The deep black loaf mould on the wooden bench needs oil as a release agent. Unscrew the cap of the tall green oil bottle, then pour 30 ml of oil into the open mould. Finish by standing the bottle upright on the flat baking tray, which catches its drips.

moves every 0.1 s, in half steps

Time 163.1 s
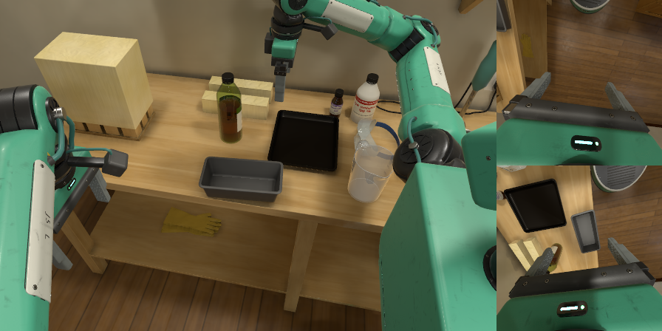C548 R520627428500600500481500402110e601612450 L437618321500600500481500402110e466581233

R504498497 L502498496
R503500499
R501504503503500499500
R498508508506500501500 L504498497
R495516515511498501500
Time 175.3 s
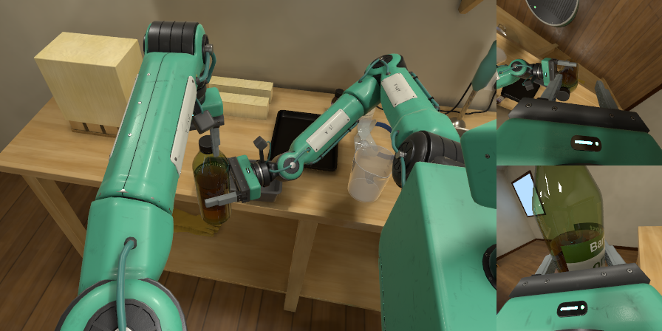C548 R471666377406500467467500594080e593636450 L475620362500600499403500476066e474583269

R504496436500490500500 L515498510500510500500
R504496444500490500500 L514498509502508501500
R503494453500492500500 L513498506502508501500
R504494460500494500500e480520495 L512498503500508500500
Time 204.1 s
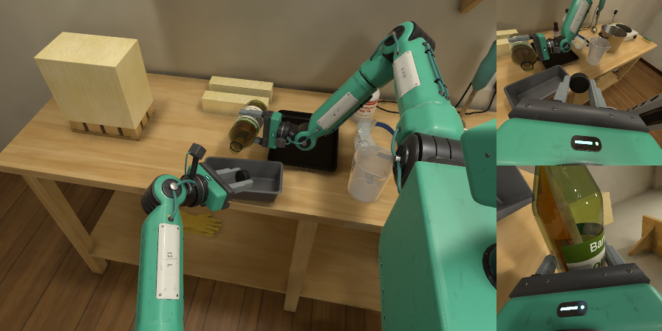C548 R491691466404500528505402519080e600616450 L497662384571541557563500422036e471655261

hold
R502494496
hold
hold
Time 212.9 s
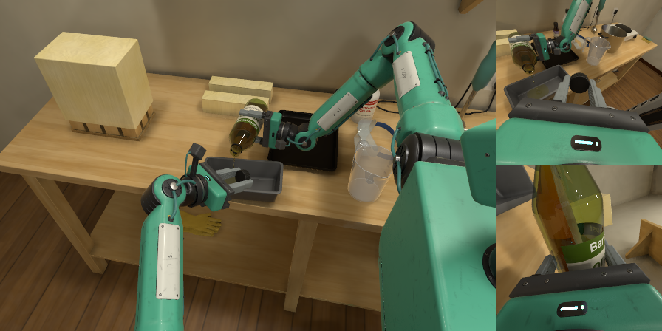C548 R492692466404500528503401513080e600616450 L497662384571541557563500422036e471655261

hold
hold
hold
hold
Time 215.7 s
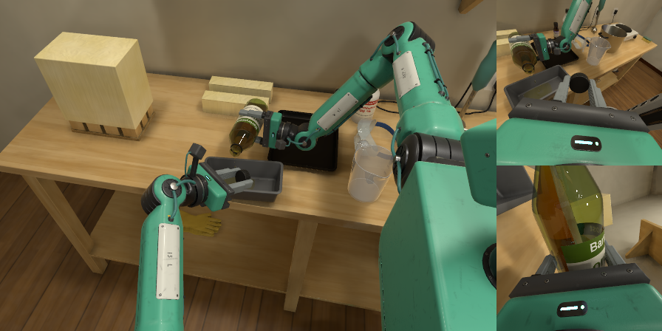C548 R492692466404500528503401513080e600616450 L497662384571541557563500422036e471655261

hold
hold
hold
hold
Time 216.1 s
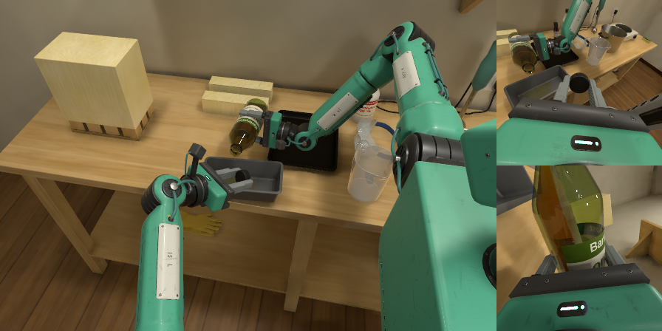C548 R492692466404500528503401513080e600616450 L497662384571541557563500422036e471655261

hold
hold
hold
hold
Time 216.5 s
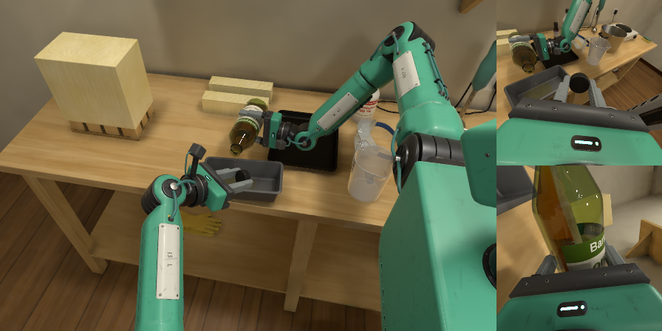C548 R492692466404500528503401513080e600616450 L497662384571541557563500422036e471655261

hold
hold
hold
hold
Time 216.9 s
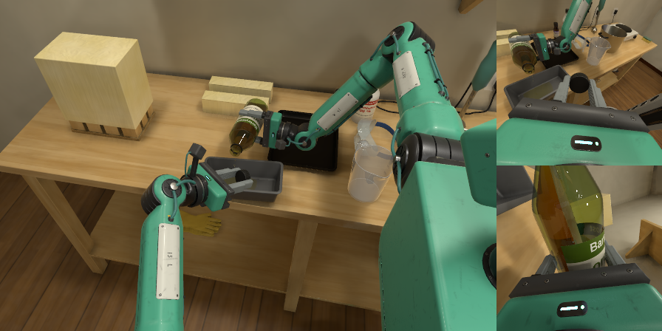C548 R492692466404500528503401513080e600616450 L497662384571541557563500422036e471655261

hold
hold
hold
hold
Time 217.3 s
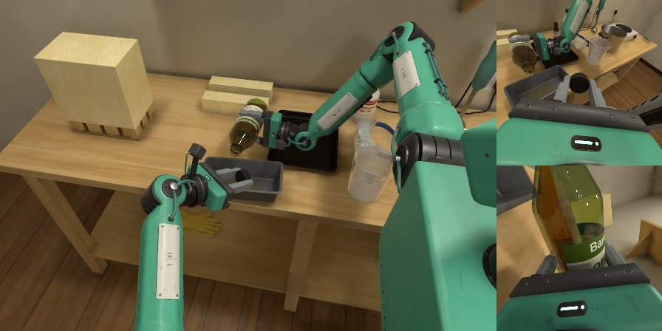C548 R492692466404500528503401513080e600616450 L497662384571541557563500422036e471655261

hold
hold
hold
hold
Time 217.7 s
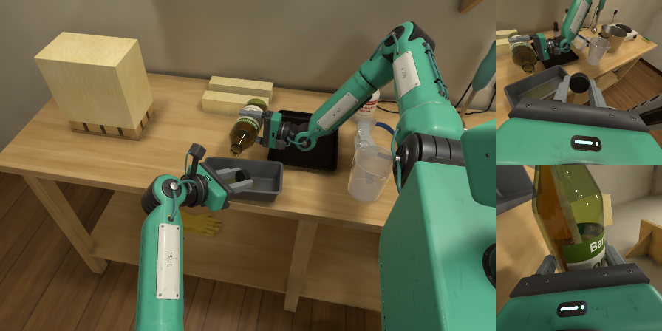C548 R492692466404500528503401513080e600616450 L497662384571541557563500422036e471655261

hold
hold
hold
hold
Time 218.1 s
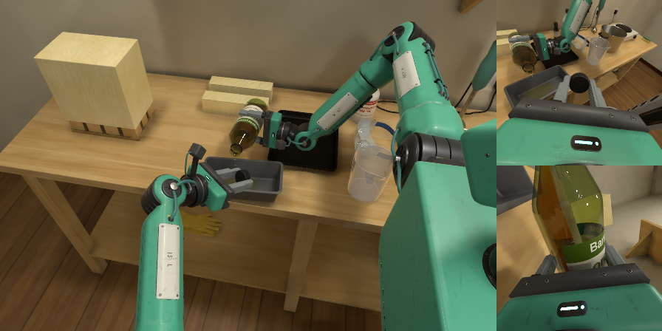C548 R492692466404500528503401513080e600616450 L497662384571541557563500422036e471655261

hold
hold
R502494496503500499500
hold
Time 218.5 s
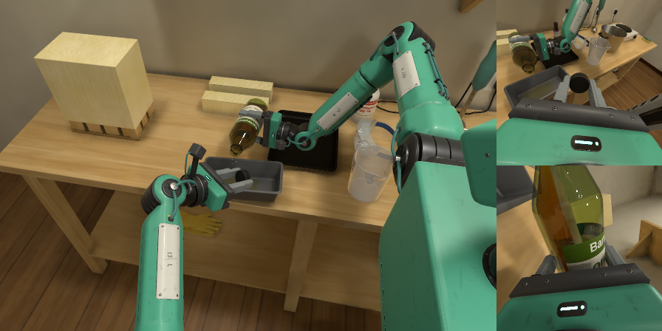C548 R491692466404501528503401512080e600616450 L497662384571541557563500422036e471655261

R502492496
hold
hold
hold
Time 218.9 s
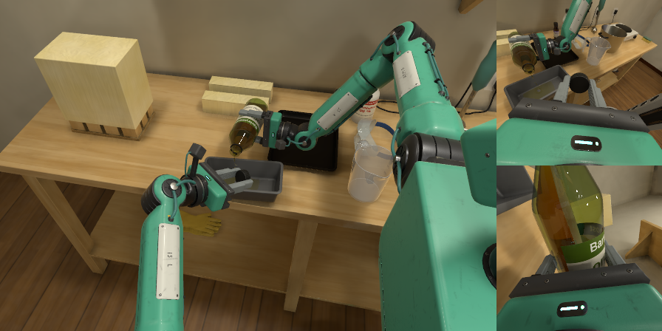C548 R491692466404501528503401512080e600616450 L497662384571541557563500422036e471655261

hold
hold
R502494496499500502500
R502494496496500503500
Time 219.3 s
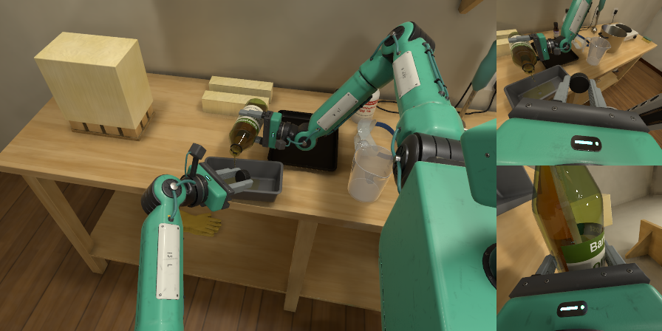C548 R491692466404500528504401513080e600616450 L497662384571541557563500422036e471655261

R502494496496500503500
R502494496497500501500
R502494496496500500500
R502492496495500502500
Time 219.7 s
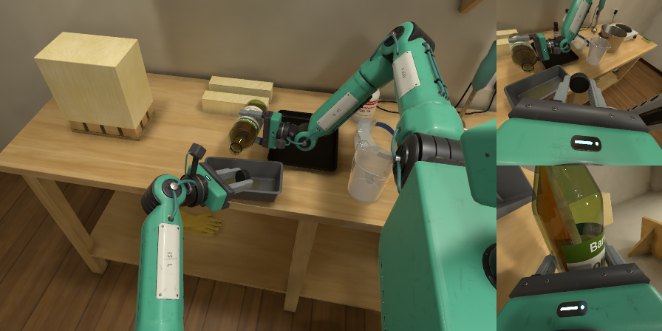C548 R491692466404500528504402517080e600616450 L497662384571541557563500422036e471655261

R502494496
R502494496497500501500
hold
hold
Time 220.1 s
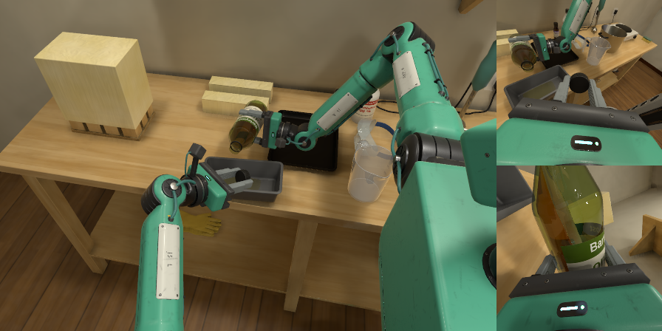C548 R491692466404500528505402519080e600616450 L497662384571541557563500422036e471655261

hold
hold
hold
hold
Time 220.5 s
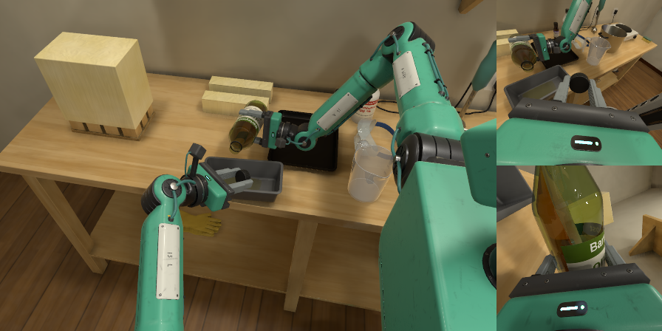C548 R491692466404500528505402519080e600616450 L497662384571541557563500422036e471655261

hold
hold
R502492496500500500500
R502490496499500502500
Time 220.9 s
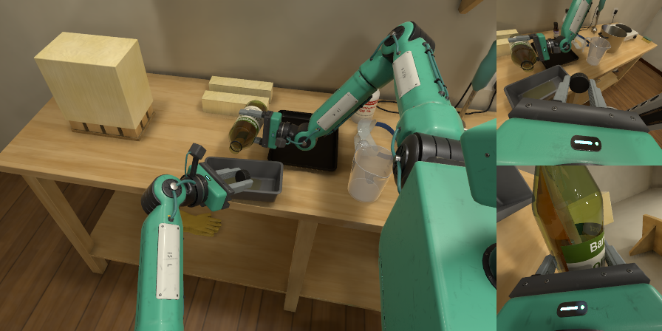C548 R491691466404500528505402520080e600616450 L497662384571541557563500422036e471655261

R503488495496500503500
R503486495495500502500
R503482495492500503500
R501480494489500504500
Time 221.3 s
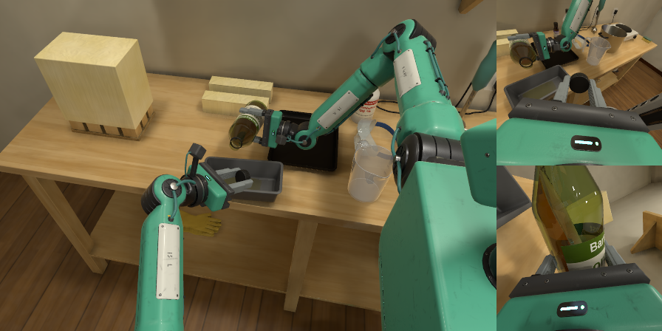C548 R491689466404500528507404526080e600614450 L497662384571541557563500422036e471655261

R501478494488500503500
R503476493488500503500
R505474494487500505500
R504474495484500506500
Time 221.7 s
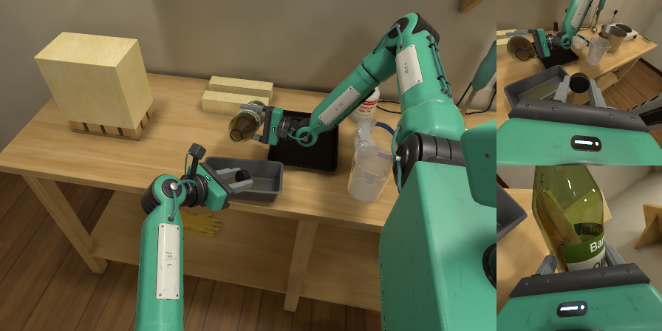C548 R492685465404500528510408537080e600610450 L497662384571541557563500422036e472655261

R504474497481502507500
R505476498481502507500
R509474500480504508500
R513474502479508508500
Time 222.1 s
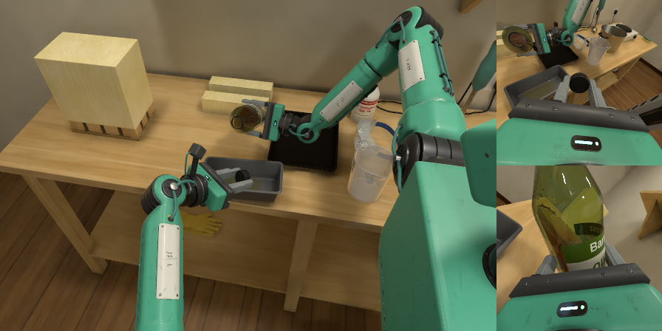C548 R493681466405500531517416552080e601606450 L497662384571541557563500422036e472655261

R514476502479510508500
R515476505478512509500
R518476509478512509500
R521478512477514511500
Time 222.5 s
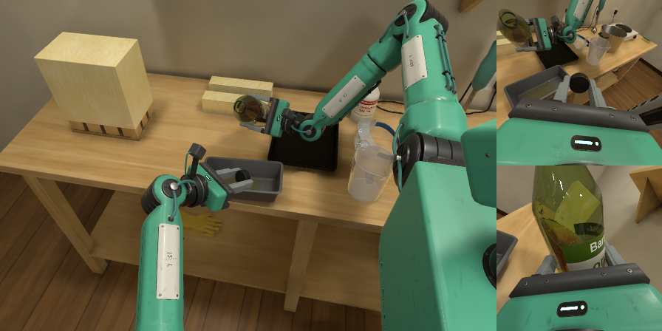C548 R496677468408500539527429565080e601602449 L497662384571541557563500422036e472655261

R524480514477516511500
R528482516479518512500
R532484517478518514500
R535486519478520514500
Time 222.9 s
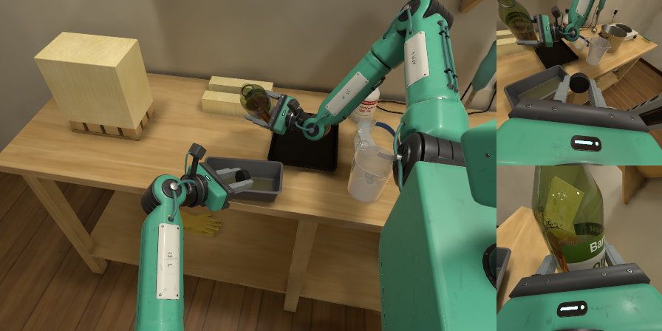C548 R502675472414500552543445572080e602598448 L497662384571541557563500422036e472655261

R538486523480522515500
R538490523482522516500
R542492524482522516500
R545494526482522516500
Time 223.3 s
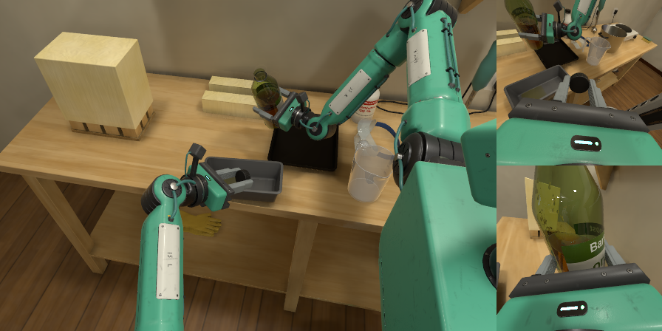C548 R511674478425500566561463570080e603596447 L497662384571541557563500422036e472655261

R545494526483524516500
R547496527485524517500
R547500527488524516500
R546502524489524515500
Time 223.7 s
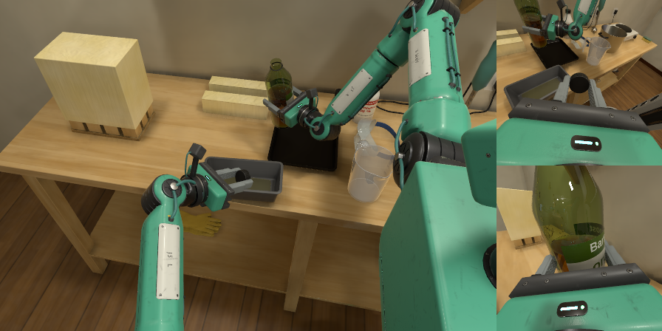C548 R521675485438500578577480561080e604595447 L497662384571541557563500422036e472655261

R547502522489524515500
R545502521490524515500
R543504521493524514500
R542506520495524511500
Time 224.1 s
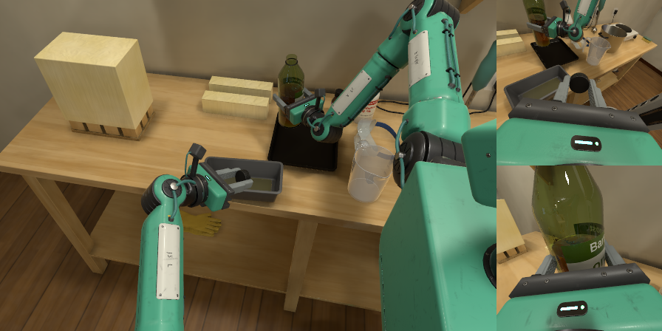C548 R531677491453500588588493547080e605597447 L497662384571541557563500422036e472655261

R538508518496522509500
R535508515496522509500
R532508511498522508500
R529508509500520504500
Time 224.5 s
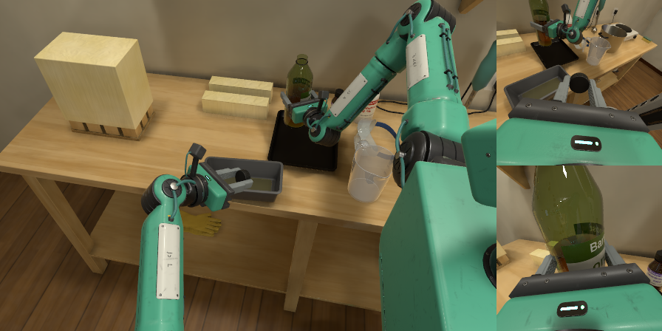C548 R538680494469499595595499531080e605600448 L497662384571541557563500422036e472655261

R525510508499518502500
R522510506500518500500
R519508502502516501500
R516508499500514500500
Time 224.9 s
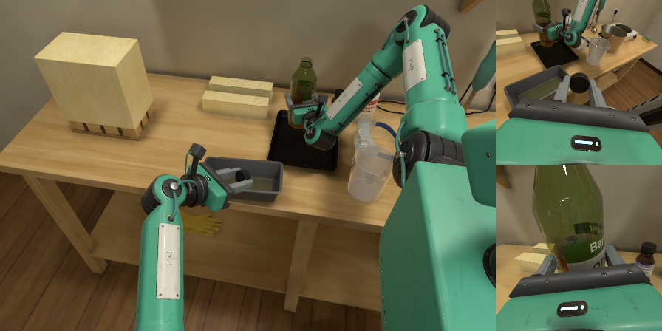C548 R542683496480499598598500520080e604605449 L497662384571541557563500422036e471655261

R512506499500512500500
R510504498500512500500
R508504497500510500500
R505502498502506501500
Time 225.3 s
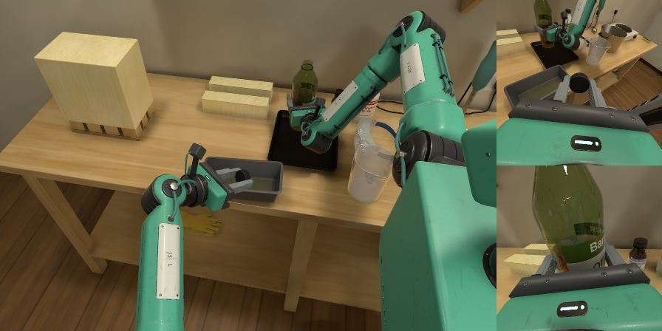C548 R544686497489499599599499511080e603609449 L497662384571541557563500422036e471655261

R504500497499504502500
R504498497
R502494496500502500500
hold
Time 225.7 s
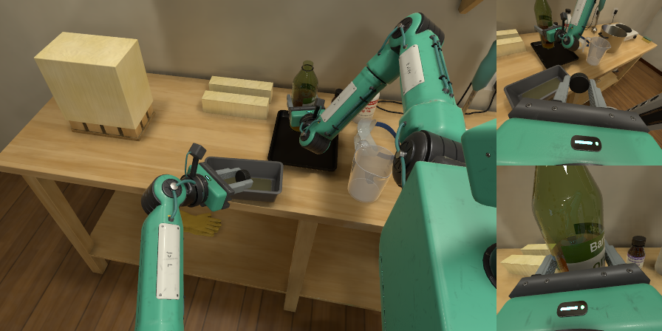C548 R544686497492500600600500508080e603610450 L497662384571541557563500422036e471655261

hold
hold
R502496496
R502498496
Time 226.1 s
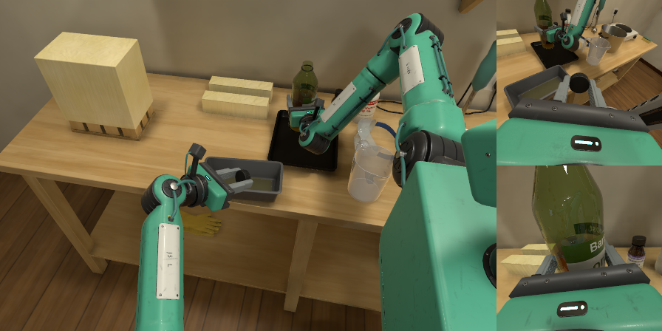C548 R544687497492500600600500508080e602610450 L497662384571541557563500422036e472655261

R502500496
R502502496
R504504497
R504506497
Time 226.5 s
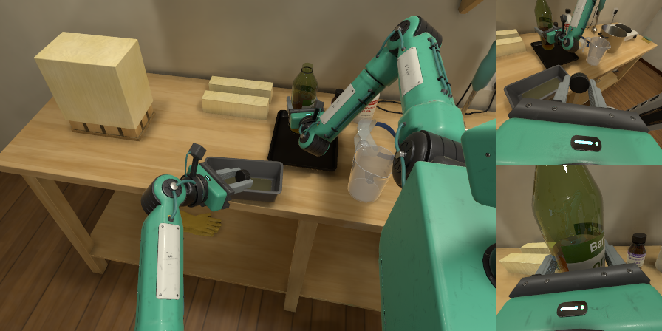C548 R544689497492500600600500508080e602612450 L497662384571541557563500422036e472655261

R502508496
R502510496
R502510496
R502508496
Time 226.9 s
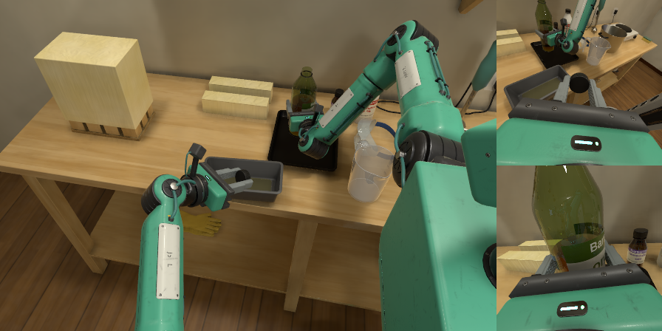C548 R544692497491500600600500509080e601615450 L497662384571541557563500422036e471655261

R502508496
R502508496
R502506496
R504502497
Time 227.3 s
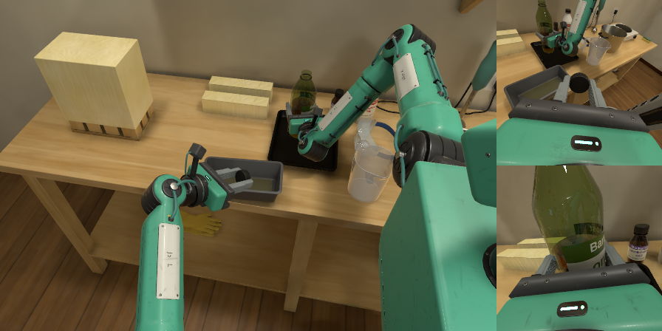C548 R544695497492500600600500508080e601617450 L497662384571541557563500422036e471655261

R504500497
R502502496
hold
hold
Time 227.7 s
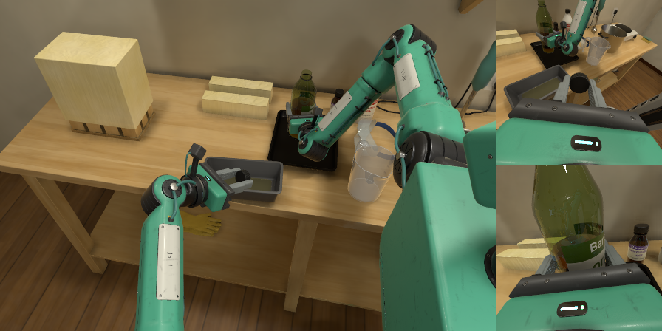C548 R544695497492500600600500508080e601617450 L497662384571541557563500422036e472655262

R502500496500500500530
R502498496
R502496496
hold
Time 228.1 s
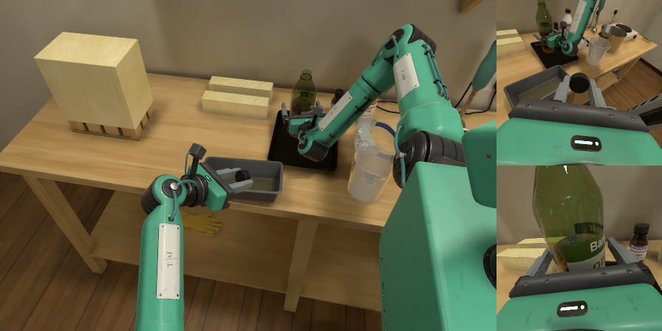C548 R544695497492500600600500508110e601617450 L497662384571541557563500422036e472655262

hold
R502496496
R501494494
R502490492
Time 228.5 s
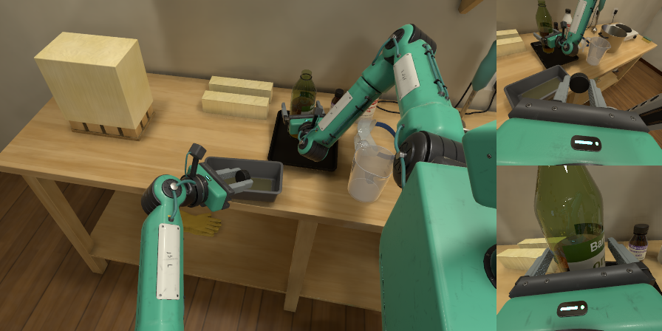C548 R544694496492500600600500508110e601617450 L497662384571541557563500422036e472655262

R502482486
R503478479
R504474473
R505470467
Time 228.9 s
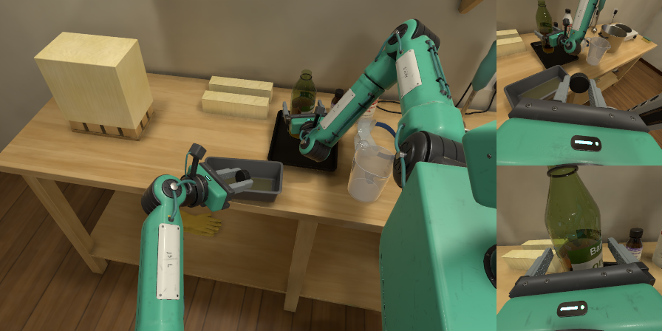C548 R545689491492500600600500508110e601614450 L497662384571541557563500422036e472655262

R506468461
R505468456
R504466453
R505466452
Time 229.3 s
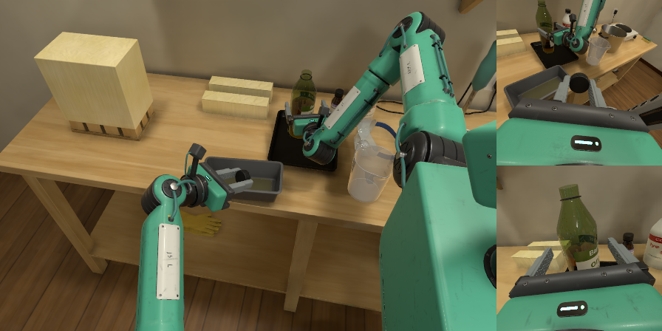C548 R545683482492500600600500508110e603609450 L497662384571541557563500422036e472655262

R505468452
R504470453
R505476458
R505480462
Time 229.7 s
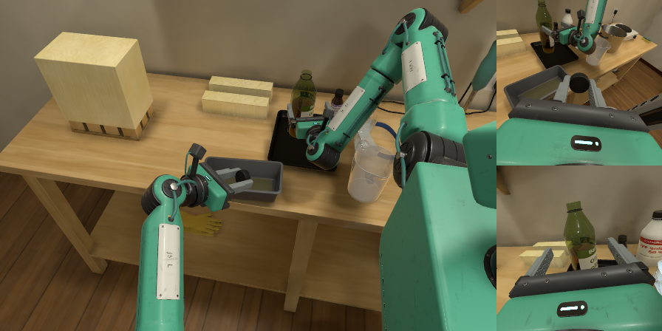C548 R546677472492500600600500508110e603607449 L497662384571541557563500422036e472655262

R505484471
R502490481
R501494489
hold
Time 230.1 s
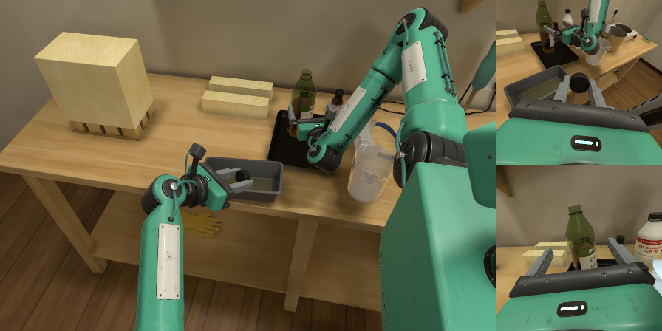C548 R546676469492500600600500508110e603607449 L497662384571541557563500422036e472655262

hold
hold
hold
R503498499
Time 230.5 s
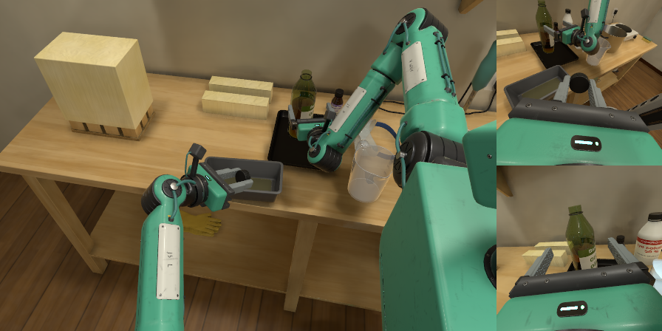C548 R546676469492500600600500508110e603607449 L497662384571541557563500422036e472655262

R503500499
hold
hold
hold
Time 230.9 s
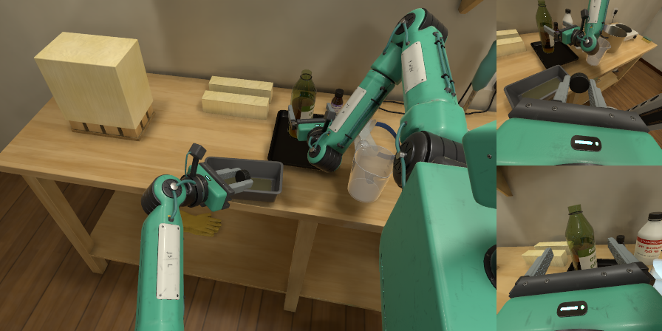C548 R546676469492500600600500508110e603607449 L497662384571541557563500422036e472655262

R489494495502494496500
R475490492504488491495
R469488490505484489500
R466486488505482489495
